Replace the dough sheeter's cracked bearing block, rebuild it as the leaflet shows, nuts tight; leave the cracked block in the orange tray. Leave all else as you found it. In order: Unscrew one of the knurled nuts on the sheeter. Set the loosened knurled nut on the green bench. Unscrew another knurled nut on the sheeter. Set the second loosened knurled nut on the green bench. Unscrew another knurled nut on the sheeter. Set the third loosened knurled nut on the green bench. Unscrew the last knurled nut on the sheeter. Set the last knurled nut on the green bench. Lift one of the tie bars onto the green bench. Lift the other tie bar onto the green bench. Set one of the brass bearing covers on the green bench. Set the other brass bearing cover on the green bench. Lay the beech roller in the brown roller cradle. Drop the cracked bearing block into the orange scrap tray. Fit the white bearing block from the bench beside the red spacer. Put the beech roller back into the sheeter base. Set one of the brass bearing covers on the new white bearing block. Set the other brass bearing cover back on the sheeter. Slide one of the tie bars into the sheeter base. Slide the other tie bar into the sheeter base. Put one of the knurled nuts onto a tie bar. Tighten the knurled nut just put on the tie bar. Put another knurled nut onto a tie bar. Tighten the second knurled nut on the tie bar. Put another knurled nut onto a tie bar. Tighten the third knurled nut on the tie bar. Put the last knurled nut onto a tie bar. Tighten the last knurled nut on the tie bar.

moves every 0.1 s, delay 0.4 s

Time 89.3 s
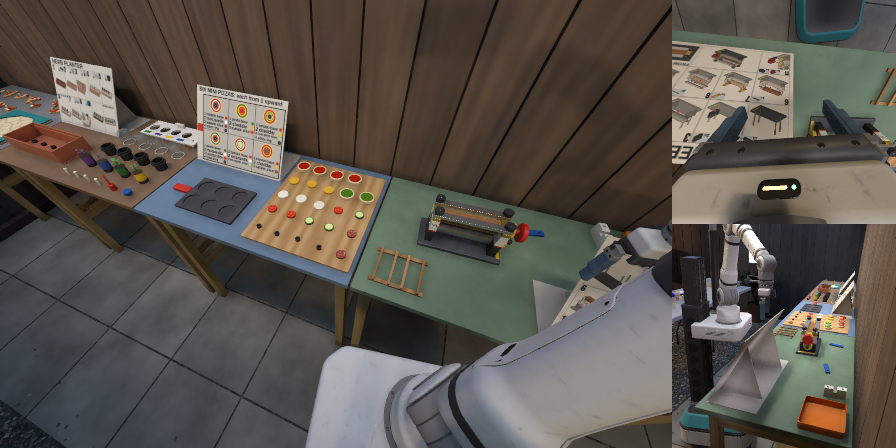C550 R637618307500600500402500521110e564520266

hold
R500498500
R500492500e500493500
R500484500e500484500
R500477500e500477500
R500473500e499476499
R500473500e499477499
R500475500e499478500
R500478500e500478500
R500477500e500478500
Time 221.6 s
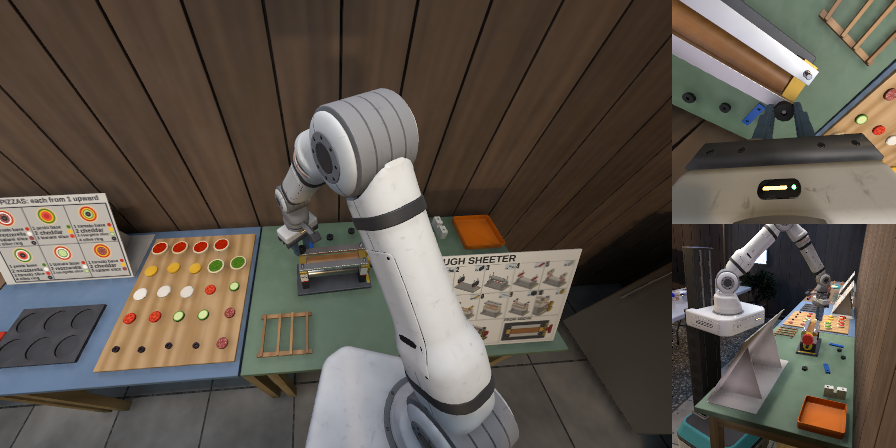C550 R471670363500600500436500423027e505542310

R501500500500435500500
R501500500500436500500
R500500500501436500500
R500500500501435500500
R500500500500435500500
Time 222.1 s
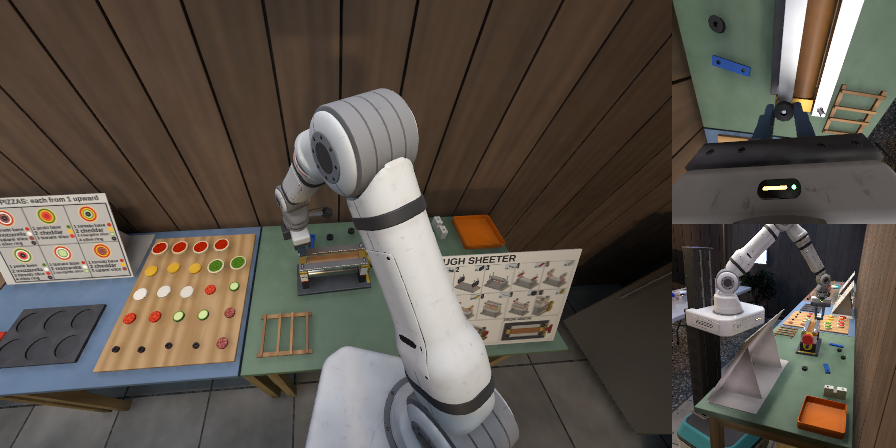C550 R471670362500600500551500414027e505542310

R500500500500441500514
R500500500500472500509
R500500500501508500500
R500500500500539500500
R500500499500555500500
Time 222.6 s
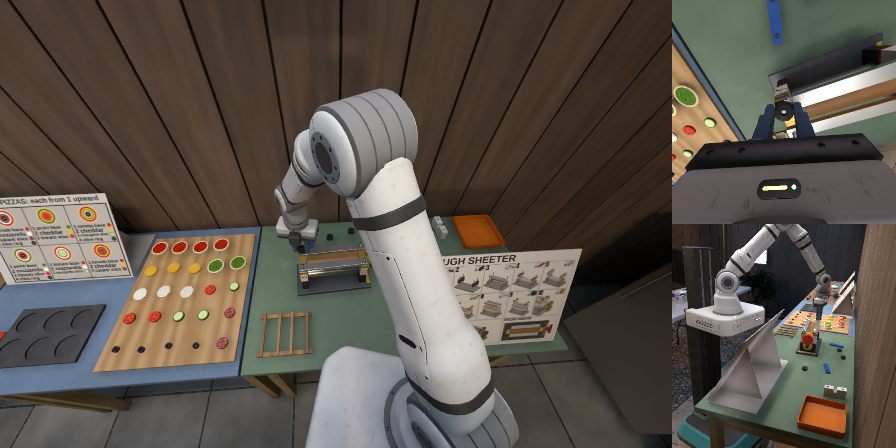C550 R471670362500600500600500506027e505542310

R500500500500563500500
R500500500500565500500
R500499500500565500500
R500500500500564500500
R500500500500564500500
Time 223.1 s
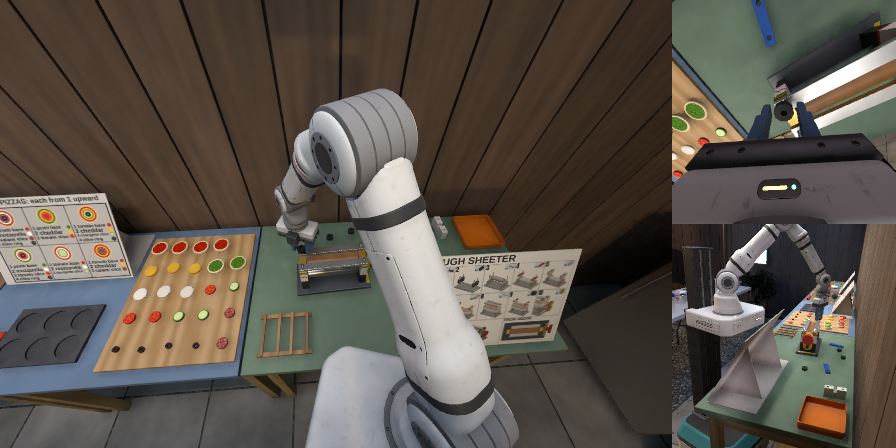C550 R471670362500600500586500449036e505542310

R500500500500565500500
R500499500500565500500
R500499500500564500500
R500500500500564500500
R500500500500564500500
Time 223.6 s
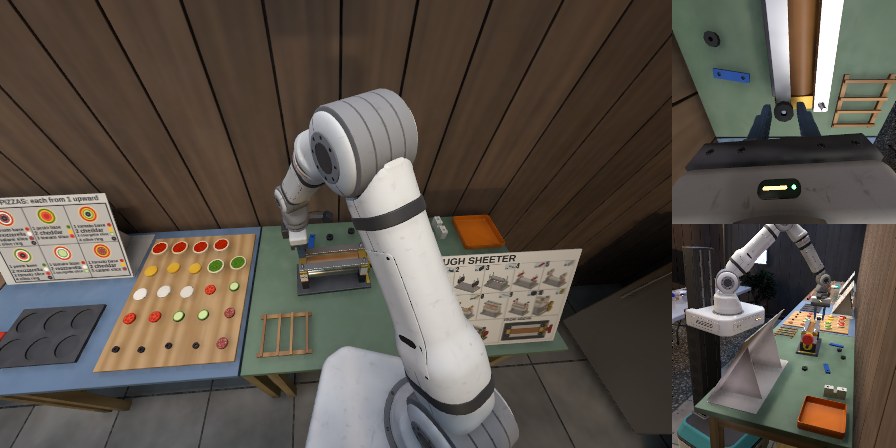C550 R471670362500600500492500400036e505542310

R500500500500565500500
R500500500500565500500
R500500500500564500500
R500500500500564500500
R500500500500564501500
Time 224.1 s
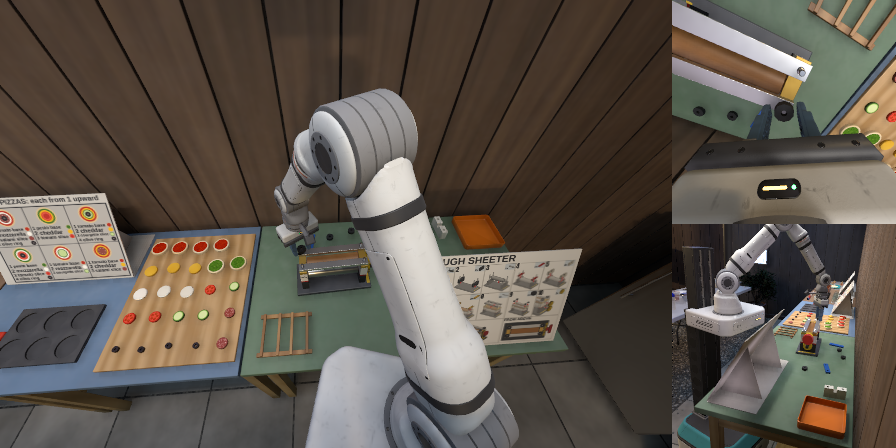C550 R471670363500600500407500464036e505542310

R500500499500565501500
R501499499500565500500
R500499500500564500500
R500500500500564500500
R500500500500565500500
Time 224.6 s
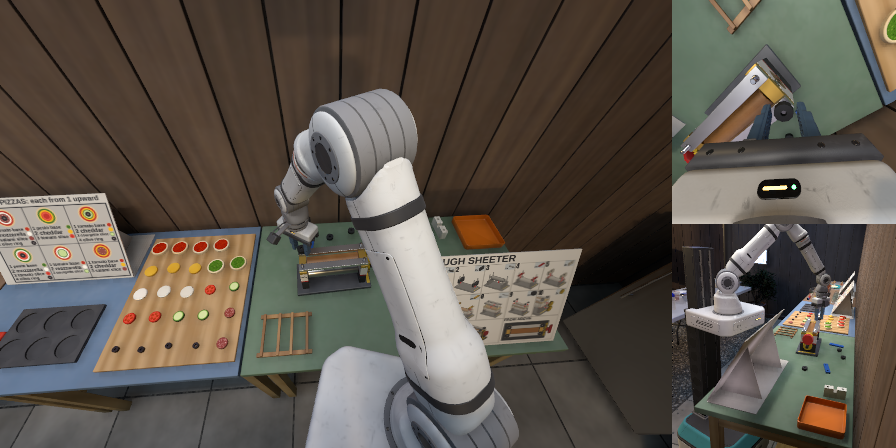C550 R471670362500600500426500568036e505542310

R500500500500565500500
R500499500500560500500
R500500500500539500500
R500500500500517500500
R500500500
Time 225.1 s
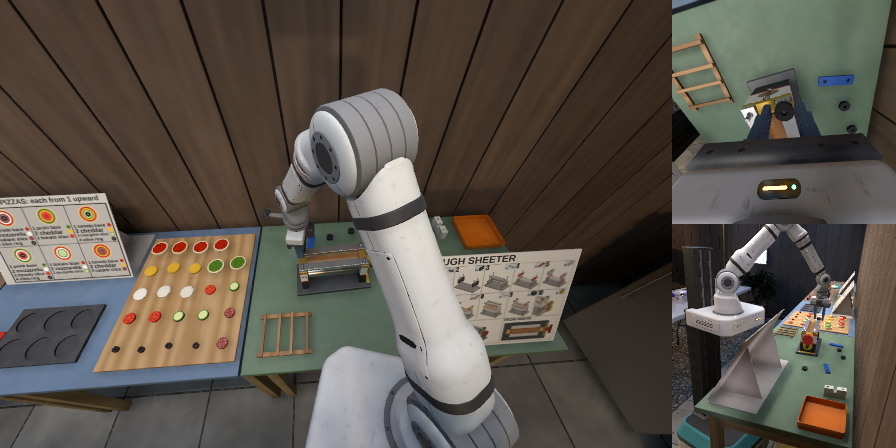C550 R471670362500600500529500596036e505542310

hold
hold
R500500500500488500464
R500500500500474500500
R500500500500457500500
R500499500500444500500
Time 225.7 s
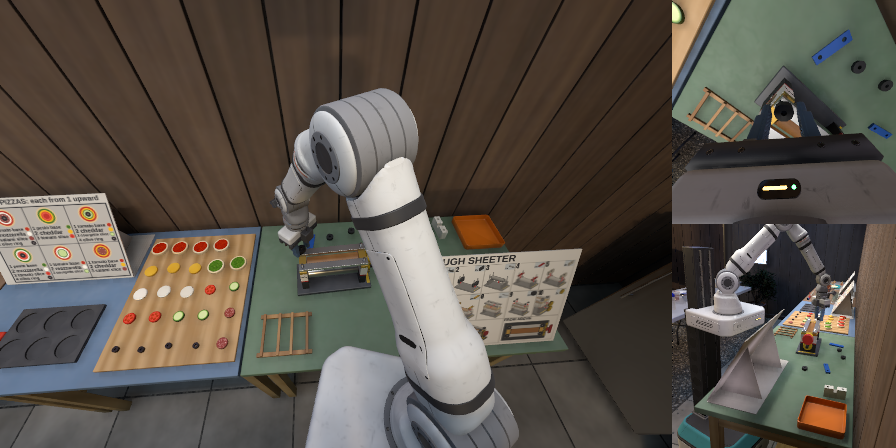C550 R471670362500600500560500580036e505542310

R500499500500437500500
R500500500500436500500
R500500500500436500500
R500500500500435500500
R500500500500435500500
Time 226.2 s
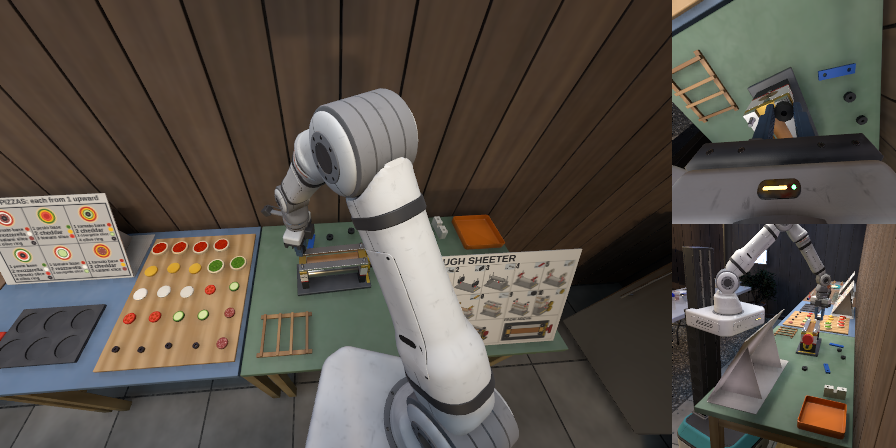C550 R471670362500600500512500599026e505542310

R500499500500436500500
R500499500500436500500
R500499500500435500500
R500499500500435500500
R500499500500436500500
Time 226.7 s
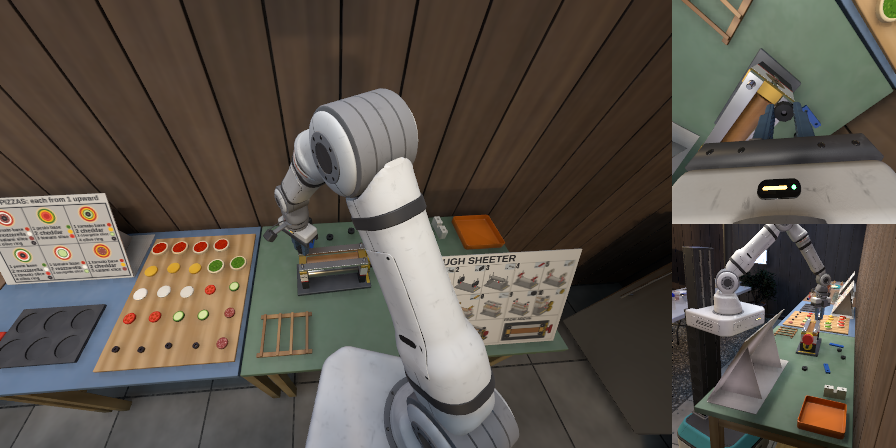C550 R471670362500600500410500544026e505542310

R500499500500436500500
R500499500500435500500
R500499500500435500500
R500499500500435500500
R500499500500436500500
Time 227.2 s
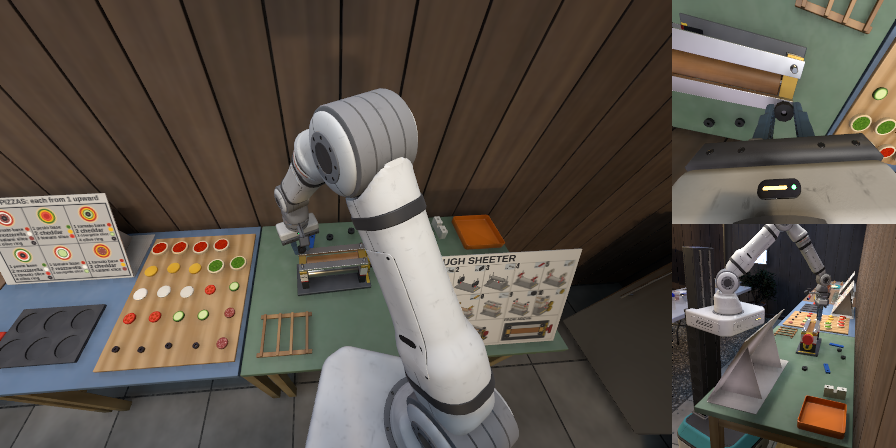C550 R471670363500600500420500439026e505542310

R500500500500436500500
R500500500500436500500
R500500500500435500500
R500499500500435500500
R500499500500435500500
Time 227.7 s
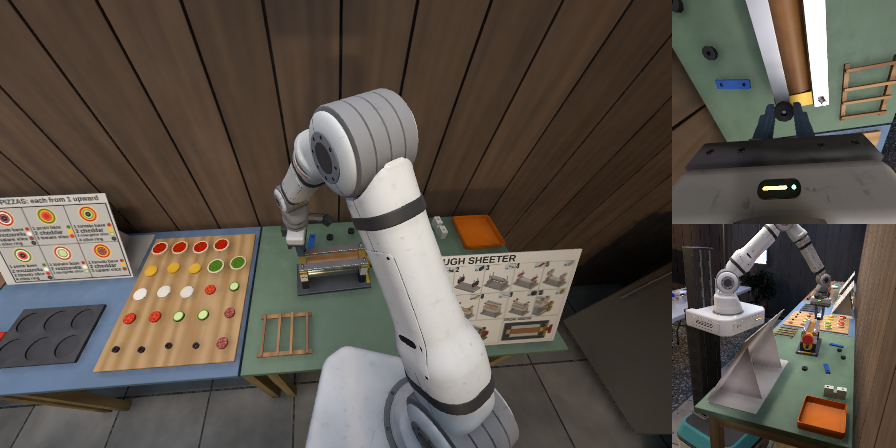C550 R471670363500600500520500402026e505542310

R500500500500436500500
R500500499500440500500
R500498499500460500500
R500497499
R500497500500497500500
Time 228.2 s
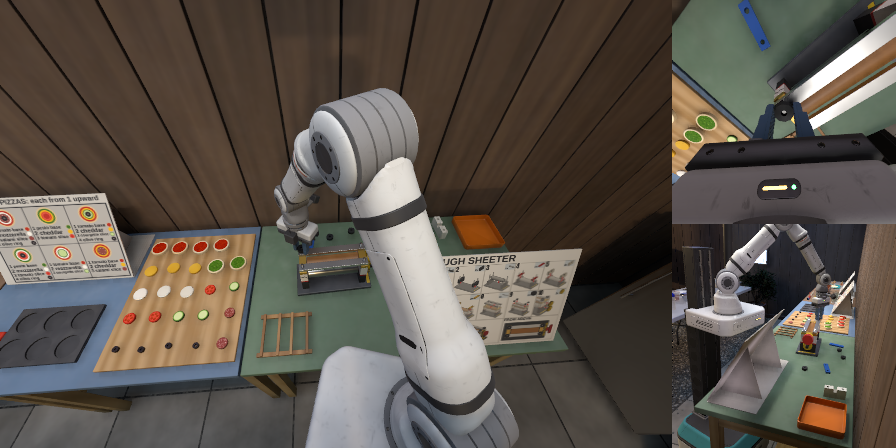C550 R471670362500600500597500475026e505542310

hold
hold
hold
R500493500500501500500
R500487500500504500500
